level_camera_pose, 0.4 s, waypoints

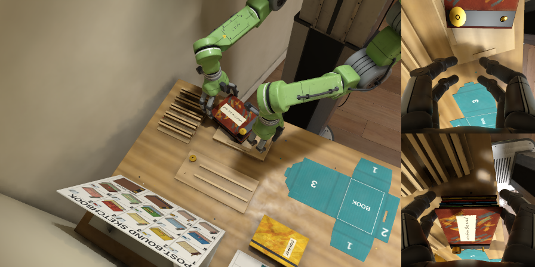R -18 964 614, 11 99 -12, 73 0 68, 104, tips 19 -60 146, 18 60 147, -18 63 147, -18 -63 146. L 125 921 435, 0 100 0, 74 0 68, 34, tips 19 25 147, 18 -25 147, -18 -25 146, -18 25 147. Base. Camera 1014, -8 89 45, 100 9 0
R496741403511599488573500568104t500500500i500500500m500500500r500500500 L531730359500600500574500568034t500500500i500500500m500500500r500500500 B500500500

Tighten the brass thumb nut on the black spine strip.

R494741401513598488568500574104m500485502r500514503
